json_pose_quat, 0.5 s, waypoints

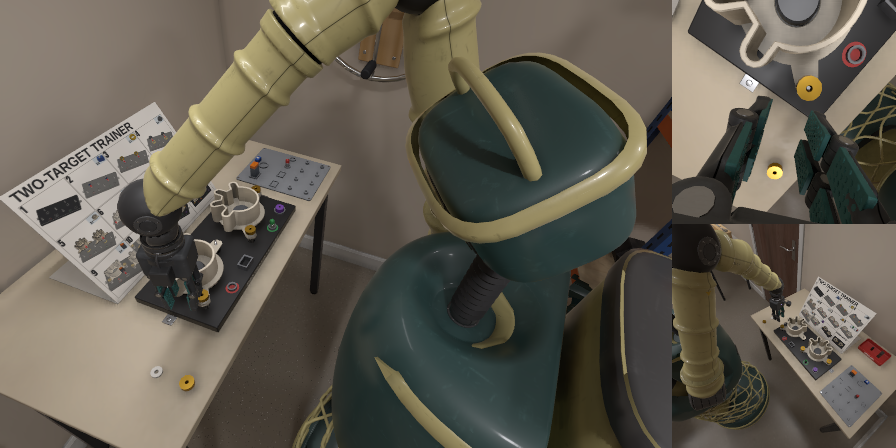R 512 112 124, 0 0 -100, -85 -53 0, 34. Base. Camera 101 324 737, 31 -64 -70, -85 -51 9
{"arm": {"position": [0.512, 0.112, 0.124], "rotation": [0.002, -0.873, 0.487, 0.000], "gripper": 0.034}, "base": [0.000, 0.000, 0.000]}

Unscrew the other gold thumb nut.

{"arm": {"position": [0.516, 0.081, 0.126], "rotation": [-0.001, -0.682, 0.731, 0.000]}}
